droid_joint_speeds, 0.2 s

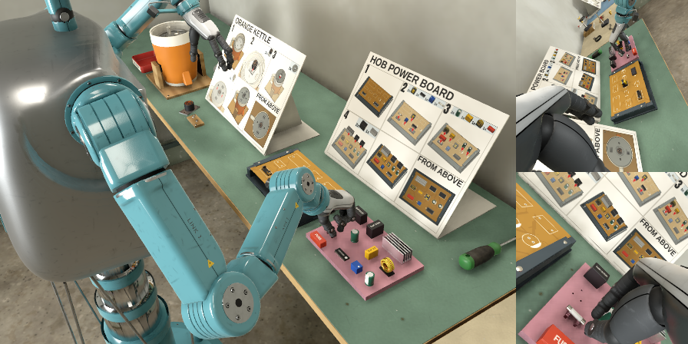R joints 11 40 -28 117 12 -66 40, 450 -245 44, 7 0 -100, 100 3 7, 0, tips 15 36 125, 16 57 126, 6 44 74. L joints 35 52 -6 116 88 -96 -28, 413 284 263, 0 0 -100, -42 91 0, 96, tips 15 12 123, 21 -106 124, 4 -106 125. Torso joints 347. Base. Camera -37 -891 808, 35 72 -60, 87 -48 -8

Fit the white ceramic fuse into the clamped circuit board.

[0.26, -0.13, -0.09, 0.01, 0.16, -0.46, -0.07, 0.97, 0.000, 0.000, 0.000, 0.000, 0.000, 0.000, 0.000, 0.000, 0.000, 0.00, 0.00, 0.00, 0.00, 0.00, 0.00, 0.00, 0.00, 0.000, 0.000, 0.000, 0.000, 0.000, 0.000, 0.000, 0.000, 0.000, 0.000, 0.000, 0.000, 0.00]
